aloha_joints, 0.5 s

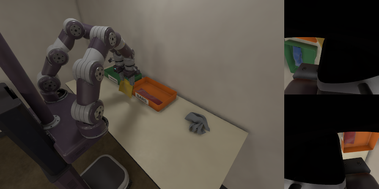R joints -19 25 19 88 -1 46 -67, 477 -52 220, 5 0 -100, 100 -6 5, 3. L joints -18 36 -2 99 -1 44 -75, 483 51 221, 5 0 -100, -100 7 -5, 3. Torso joints 801. Base. Camera -108 -623 760, 60 50 -62, 62 -78 -3
[-0.323, 0.629, -0.032, 1.726, -0.019, 0.768, -1.302, 0.03, -0.328, 0.433, 0.338, 1.527, -0.024, 0.800, -1.168, 0.03, 0.801, 0.000, 0.000, 0.000]

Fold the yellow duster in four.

[-0.323, 0.629, -0.032, 1.727, -0.019, 0.768, -1.301, 0.00, -0.326, 0.433, 0.337, 1.527, -0.024, 0.800, -1.169, 0.06, 0.801, 0.061, 0.146, -0.056]
